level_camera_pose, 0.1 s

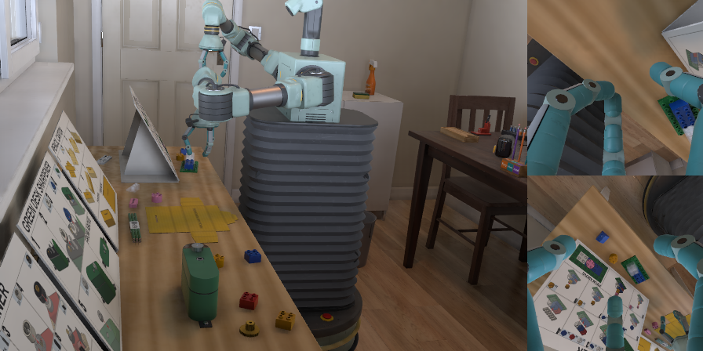R -195 272 2275, 1 100 -1, 53 -1 -85, 83, tips 0 -50 147, 43 24 147, -43 25 147. L -166 485 1832, 0 100 0, -100 0 -2, 26, tips 0 45 147, 7 -6 146, -7 -6 147. Base. Camera 598, 2 29 96, 100 -7 0
R451568819501600499553499415083t500500500i500500500m500500500 L458621708500600500400500498026t500500500i500500500m500500500 B500500500

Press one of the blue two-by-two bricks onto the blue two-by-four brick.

Rm500499500 L461621694500600500400500499024i498500499m502500499
